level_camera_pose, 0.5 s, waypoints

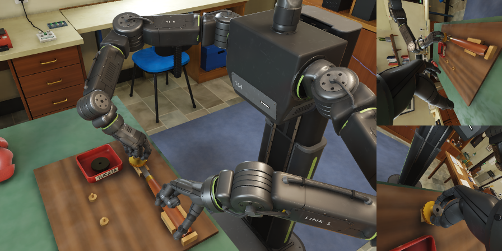R -144 662 690, 0 100 0, 99 0 -14, 25, tips 13 20 104, 20 59 105, 5 58 105, -9 34 55, -18 33 50. L -30 541 385, -62 73 -29, 43 0 -90, 70, tips 13 2 105, 20 -80 105, 5 -80 105, -8 -34 56, -18 -33 50. Base. Camera 723, 1 62 78, 100 -1 0
R464665423500600500599500486025t500500500i500500500m500500500r500500500l500500500 L493635346438573471543500410070t500500500i500500500m500500500r500500500l500500500 B500500500

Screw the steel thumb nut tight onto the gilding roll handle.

R464666423500600501573500432006t500510498i499495499m500494498r500500498l500500498 Lt500499500
